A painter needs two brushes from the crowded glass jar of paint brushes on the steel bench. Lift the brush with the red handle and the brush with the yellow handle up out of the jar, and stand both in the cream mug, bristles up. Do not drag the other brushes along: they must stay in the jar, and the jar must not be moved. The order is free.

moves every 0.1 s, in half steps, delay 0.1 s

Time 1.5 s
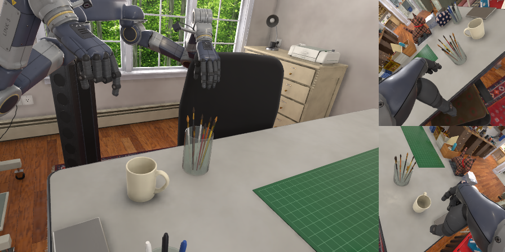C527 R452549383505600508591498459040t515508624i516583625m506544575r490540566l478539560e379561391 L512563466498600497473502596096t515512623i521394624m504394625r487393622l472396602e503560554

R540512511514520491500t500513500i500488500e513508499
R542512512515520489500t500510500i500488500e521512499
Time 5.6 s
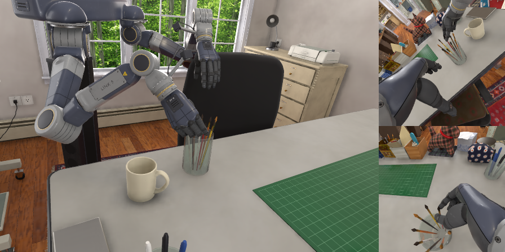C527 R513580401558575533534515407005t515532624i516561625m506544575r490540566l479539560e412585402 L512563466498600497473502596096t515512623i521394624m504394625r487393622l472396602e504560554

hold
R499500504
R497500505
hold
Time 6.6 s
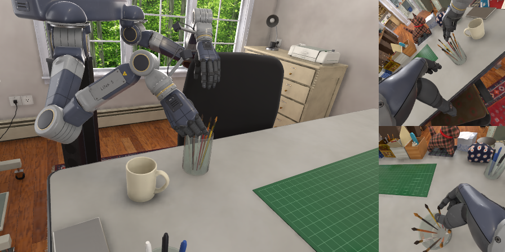C527 R513580401558575533534515407001t515535624i516558626m506544575r490540566l479539560e411586402 L512563466498600497473502596096t515512623i521394624m504394625r487393622l472396602e504560554

Rt500503499i501497499m500500498r500500498l500500498
Rm500500499r500500499l500500499
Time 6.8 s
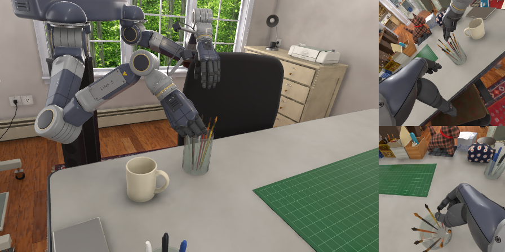C527 R513580401558575533534515407000t515536624i516557625m506544574r490540566l479539560e411586402 L512563466498600497473502596096t515512623i521394624m504394625r487393622l472396602e504560554

Rm500500498r500500499l500500499
Rr500500499l501500499
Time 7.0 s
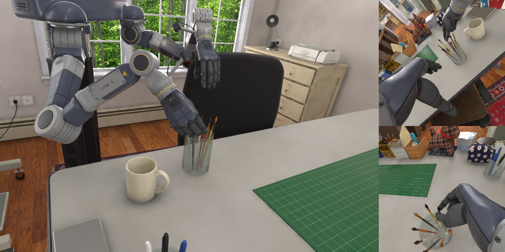C527 R513580401558575533534515407000t515537624i517556625m506544573r490540565l478539559e411586402 L512563466498600497473502596096t515512623i521394624m504394625r487393622l472396602e504560554

Rm500500498r500500498l501500498
hold
R500498502m500500498
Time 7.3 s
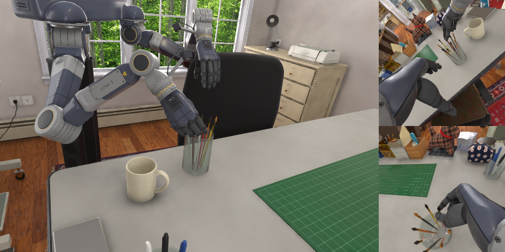C527 R513580401558575533534515407000t515537624i517556625m506544572r490540563l479539557e411586402 L512563466498600497473502596096t515512623i521394624m504394625r487393622l472396602e504560554

R500490502r500501499
R500478502
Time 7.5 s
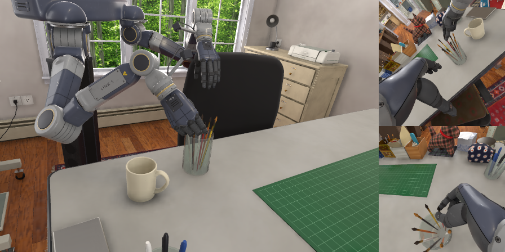C527 R513579401558575533534515407000t515537624i517556625m506544571r490540563l479539557e412585401 L512563466498600497473502596096t515512623i521394624m504394625r487393622l472396602e504560554

R497460503
R497444503e519462478
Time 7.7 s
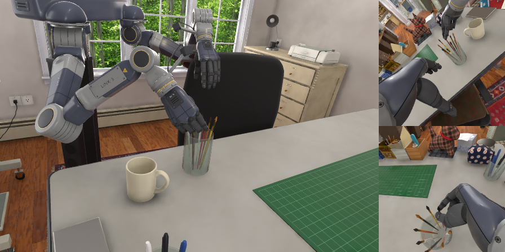C527 R513575401558575533534515407000t515537624i517556625m506544570r490541562l479539557e413583400 L512563466498600497473502596096t515512623i521394624m504394625r487393622l472396602e504560554

R500424502e527446471
R500410502e534436469
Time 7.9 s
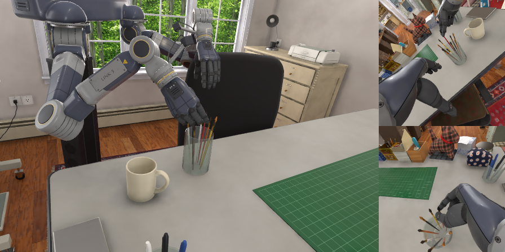C527 R513567401558575533534515407000t515537624i517556625m506544570r490541562l479539557e416577397 L512563466498600497473502596096t515512623i521394624m504394625r487393622l472396602e503560554

R499400504e539430472
R498398501e538424476
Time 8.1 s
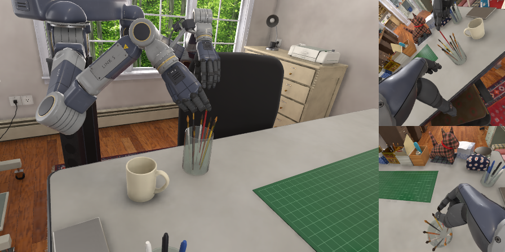C527 R513556401558574533534515407000t515537624i517556625m506544570r490541562l479539557e420569394 L512563466498600497473502596096t515512623i521394624m504394625r487393622l472396602e503560554

R497398503e537422482
R499400504e536424488
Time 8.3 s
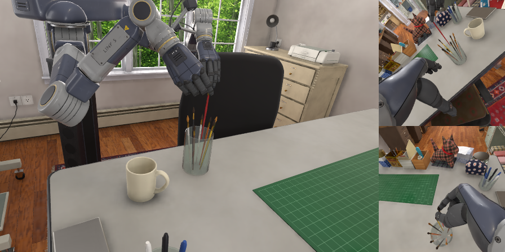C527 R513545401558575533534515407000t515537624i517556625m506544570r490541562l479539557e424561392 L512563466498600497473502596096t515512623i521394624m504394625r487393622l472396602e504560554

R500412502e528432492
R500430502e523444497
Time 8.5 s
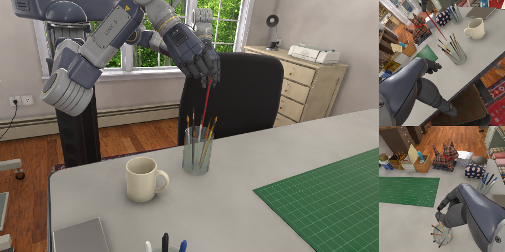C527 R513535401558575533534515407000t515537624i517556625m506544570r490541562l479539557e427553391 L512563466498600497473502596096t515512623i521394624m504394625r487393622l472396602e503560554

R497452503e516462500
R497472503e508480500
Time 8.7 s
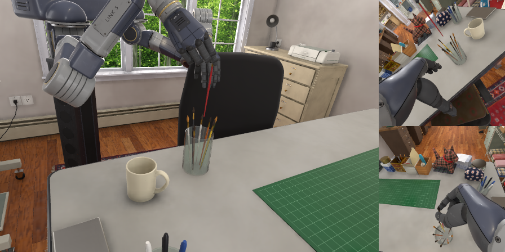C527 R513529401558575533534515407000t515537624i517556625m506544570r490541562l479539557e429549391 L512563466498600497473502596096t515512623i521394624m504394625r487393622l472396602e503560555

R498486501e506490501
Re502496500
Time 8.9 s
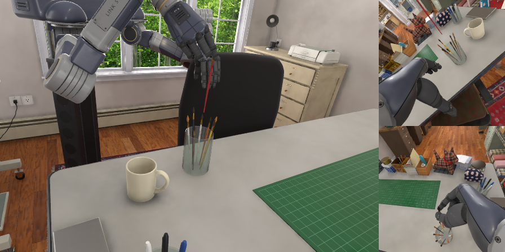C527 R513527401558575533534515407000t515537624i517556625m506544570r490541562l479539557e430547391 L512563466498600497473502596096t515512623i521394624m504394625r487393622l472396602e503560555

hold
hold
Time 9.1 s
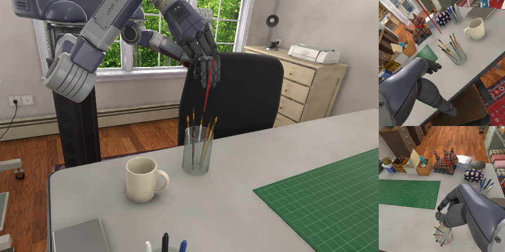C527 R513527401558575533534515407000t515537624i517556625m506544570r490541562l479539557e429547390 L512563466498600497473502596096t515512623i521394624m504394625r487393622l472396602e503560555

R490500500498502500500
R477500495496506499500
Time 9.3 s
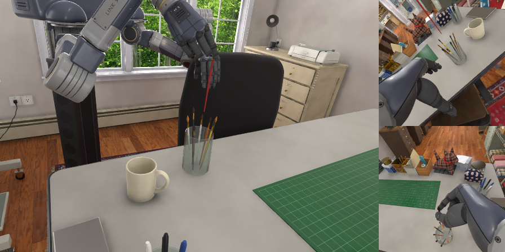C527 R512527401558575533533515407000t515537624i517556625m506544570r490541562l479539557e429547390 L512563466498600497473502596096t515512623i521394624m504394625r487393622l472396602e503560555

R456500488494514499500e460488485
R437504481494522501500t501501500e432470476
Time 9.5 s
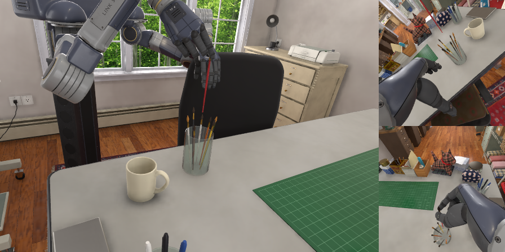C527 R508527399560575528529513405000t515537624i517556625m506544570r490541562l479539557e425547389 L512563466498600497473502596096t515512623i521394624m504394625r487393622l472396602e503560555

R423512476492528500500e409464475
R418524475488532499500e396464480
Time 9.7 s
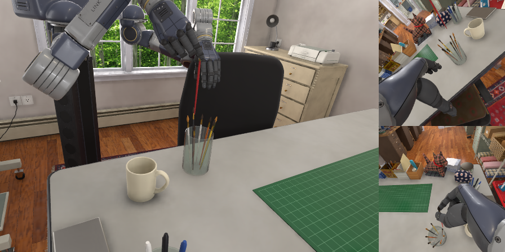C527 R500529396562576519519509402000t516537624i517556625m506544570r490541562l479539557e415543386 L512563466498600497473502596096t515512623i521394624m504394625r487393622l472396602e503560555

R421540476487534501500e394462488
R429550478489534502500e398460497
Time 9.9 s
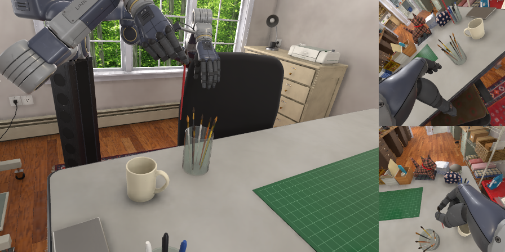C527 R492533392564576507505504400000t516537624i517556625m506544570r490541562l479539557e403539384 L512563466498600497473502596096t515512623i521394624m504394625r487393622l472396602e504560554

R435560481489532502500e417474503
R440564482492528500500e437500506
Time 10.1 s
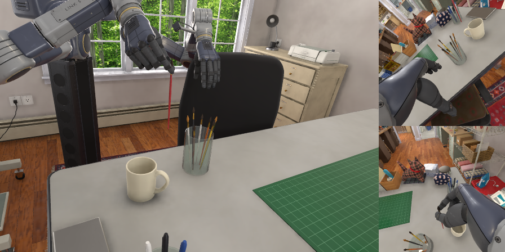C527 R485539389564576496493500400000t516537624i517556625m506544570r490541562l479539557e393536385 L512563466498600497473502596096t515512623i521394624m504394625r487393622l472396602e503560555

R448560484494520501500t500501500
R456552486496512501500
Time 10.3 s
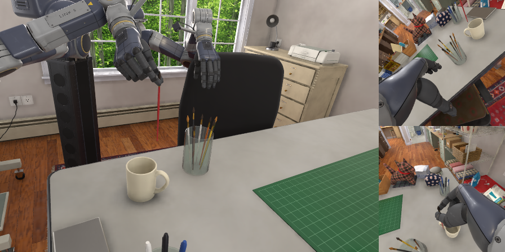C527 R479546387564576489485498401000t516537624i517556625m506544570r490541562l479539557e387538386 L512563466498600497473502596096t515512623i521394624m504394625r487393622l472396602e503560555

R469538491498506501500
R480524497
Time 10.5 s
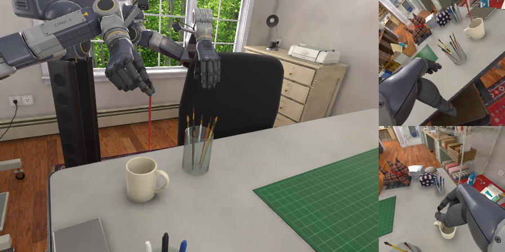C527 R475551385563576486482497402000t516537624i517556625m506544570r490541562l479539557e383542386 L512563466498600497473502596096t515512623i521394624m504394625r487393622l472396602e503560555

R491510502
R497502503500502500500
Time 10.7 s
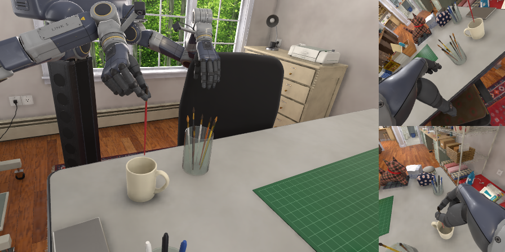C527 R474552385563576486482497402000t516537624i517556625m506544570r490541562l479539557e382543387 L512563466498600497473502596096t515512623i521394624m504394625r487393622l472396602e503560555

R500500502
hold
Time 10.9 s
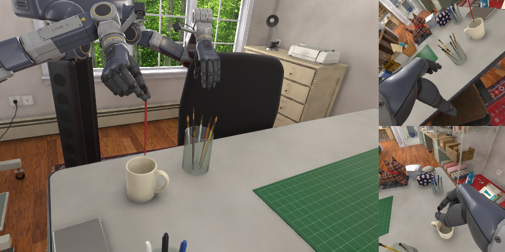C527 R474552385563576486481497402000t516537624i517556625m506544570r490541562l479539557e382543387 L512563466498600497473502596096t515512623i521394624m504394625r487393622l472396602e503560555

hold
hold
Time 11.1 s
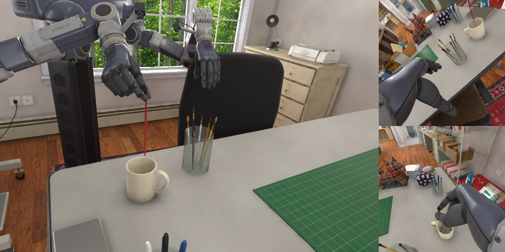C527 R474552385563576486481497402000t516537624i517556625m506544570r490541562l479539557e382543387 L512563466498600497473502596096t515512623i521394624m504394625r487393622l472396602e503560555

R497506503
R497516503498498501500
R495530503498496501500e487516505
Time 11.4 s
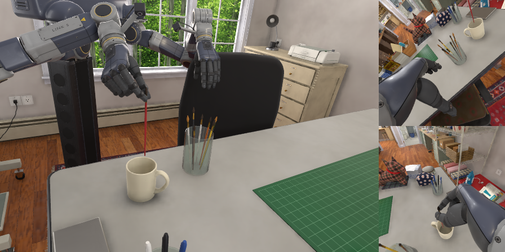C527 R474553385563576486482497402000t516537624i517556625m506544570r490541562l479539557e382544387 L512563466498600497473502596096t515512623i521394624m504394625r487393622l472396602e503560555

R495544503498496501500t499502499e482518508
R497556505e486530507
